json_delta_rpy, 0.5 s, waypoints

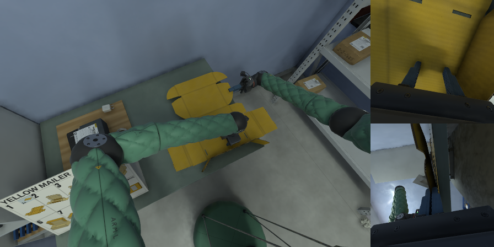R 802 -330 815, 5 100 -1, 9 -1 -100, 2. L 560 -154 815, 0 0 -100, -100 4 0, 50. Base. Camera 393 127 1655, 37 -14 -92, -43 -90 -3

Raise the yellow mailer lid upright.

{"right": {"position": {"x": -14.7, "y": 1.7, "z": 52.3}, "rotation": {"roll": -0.4, "pitch": -19.5, "yaw": 0.3}, "grip": 0.00}, "left": {"position": {"x": -0.1, "y": -0.7, "z": -5.4}, "rotation": {"roll": -0.2, "pitch": -0.1, "yaw": 0.0}}}
